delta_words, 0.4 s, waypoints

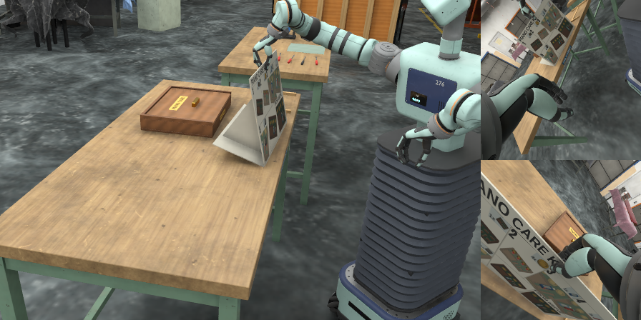R 103 446 1609, 19 98 -2, -95 19 23, 0, tips 14 33 104, 18 42 105, 5 43 104. L 463 525 1072, 0 100 1, 70 0 -71, 19, tips 13 -24 105, 18 -55 106, 4 -55 106. Base. Camera 725, 2 45 89, 100 -4 0

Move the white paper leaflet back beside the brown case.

R left 26 down 8 away 6 tipnear 1 ccw 2 tipright 2 open 1t505527487i498481490m500491495 L right 0 tipaway 0 close 1t500500500i500500500m500499500 B500500500
